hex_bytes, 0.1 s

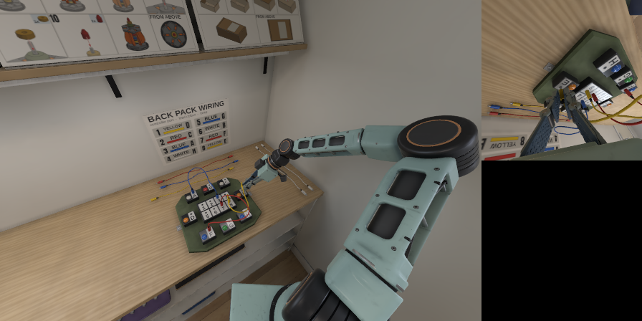R 24 599 488, -58 81 4, -10 -2 -100, 11. Head 2 42. Camera 684, 0 67 74, 100 0 0

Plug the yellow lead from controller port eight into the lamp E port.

824800834800800800FF6800800
